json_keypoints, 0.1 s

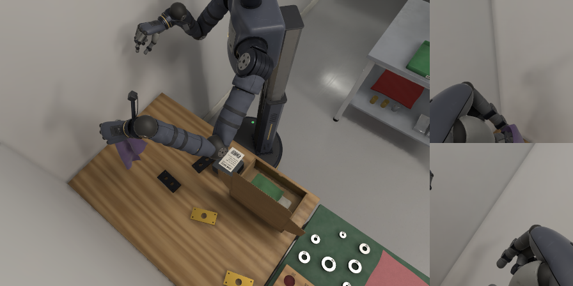R 495 -2 503, 58 41 -70, 62 33 71, 13, tips 15 27 124, 15 67 126, 7 44 74, -10 40 66, -22 39 60. L 609 344 495, 27 -53 -80, -96 -19 -20, 0, tips 16 -39 125, 17 -52 126, 7 -45 63, -10 -43 56, -22 -42 51. Base. Camera 261 910 1386, -1 -45 -89, -99 12 -5
{"right": {"points": [425.7, -51.2, 587.0, 485.1, -7.2, 491.0, 505.7, 3.6, 514.4], "thumb": [15.1, 27.2, 124.2], "index": [14.8, 66.8, 125.7], "middle": [6.6, 43.6, 74.4], "ring": [-10.3, 40.1, 66.4], "little": [-21.5, 39.2, 59.5]}, "left": {"points": [576.9, 408.5, 590.8, 599.8, 342.5, 492.7, 619.0, 346.3, 496.7], "thumb": [16.2, -39.1, 125.3], "index": [17.3, -52.4, 125.9], "middle": [6.6, -44.8, 62.5], "ring": [-10.0, -43.2, 55.9], "little": [-21.8, -41.7, 51.1]}, "base": [0.0, 0.0, 0.000]}

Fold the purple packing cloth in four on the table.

{"right": {"points": [425.5, -51.4, 586.8, 485.0, -7.5, 490.9, 505.8, 3.5, 514.5], "thumb": [14.9, 26.9, 124.5], "index": [15.0, 66.6, 125.7], "middle": [6.5, 43.6, 74.5], "ring": [-10.3, 40.1, 66.3], "little": [-20.7, 39.3, 59.2]}, "left": {"points": [573.5, 407.9, 597.8, 595.6, 342.2, 499.3, 615.4, 345.7, 503.5], "thumb": [16.7, -58.5, 118.3], "index": [19.4, -34.3, 118.2], "ring": [-10.2, -43.5, 55.7], "little": [-21.3, -41.3, 51.6]}}
